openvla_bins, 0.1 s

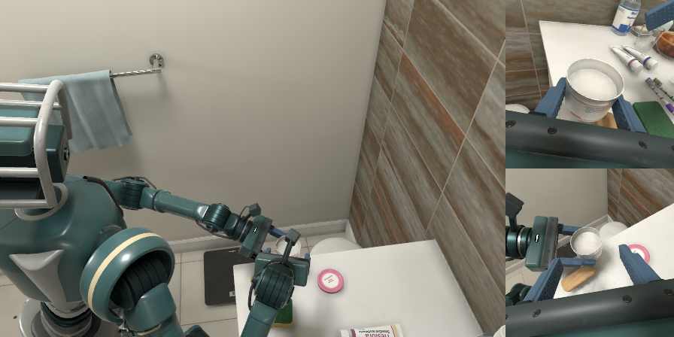R 82 206 961, 20 -8 98, 98 11 -19, 82. L 94 222 1067, 90 44 -1, -34 68 -64, 62. Camera 1002, -6 -70 -71

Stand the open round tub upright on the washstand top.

128 127 128 128 128 128 190 128 128 128 128 128 128 118
